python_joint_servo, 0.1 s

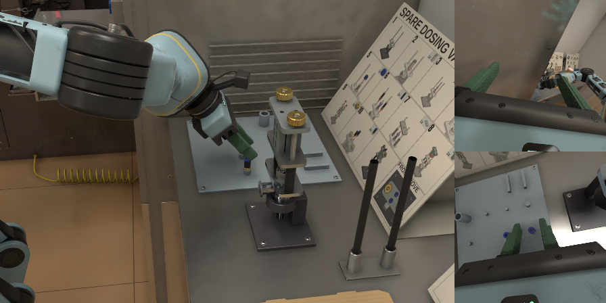R joints 107 47 -115 108 -143 63 96, 564 -268 64, 61 -13 -78, -22 -98 0, 34. L joints 64 117 -4 142 -40 17 1, 332 212 546, 70 -70 -14, -70 -71 7, 110. Torso joints 467. Base. Camera 210 -1063 646, 30 77 -56, 93 -35 2
right.servo_j([1.859, 0.817, -2.005, 1.885, -2.495, 1.091, 1.670])
right.gripper.move(0.034)
left.servo_j([1.122, 2.039, -0.078, 2.485, -0.703, 0.297, 0.016])
left.gripper.move(0.110)
torso.move(0.467)
base.move(0.000, 0.000, 0.000)

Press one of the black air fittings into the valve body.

right.servo_j([1.827, 0.803, -2.005, 1.869, -2.529, 1.088, 1.690])
right.gripper.move(0.032)
left.servo_j([1.123, 2.039, -0.078, 2.484, -0.702, 0.297, 0.016])
